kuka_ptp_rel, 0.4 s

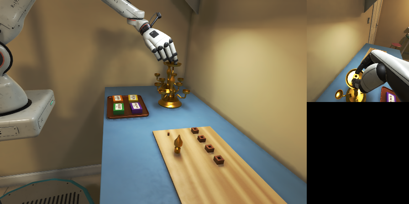R joints -27 29 86 -76 75 127, 764 154 242, 55 4 -83, 11 -99 2, 7, tips 23 46 176, 23 85 178, 10 64 89, -14 61 79, -31 59 72. Torso joints 505. Base. Camera 393 -678 392, 29 87 -39, 95 -30 5

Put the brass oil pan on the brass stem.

PTP_REL {A1 0.03, A2 0.60, A3 0.67, A4 -0.23, A5 -0.91, A6 1.47}
GRIP(0.0)
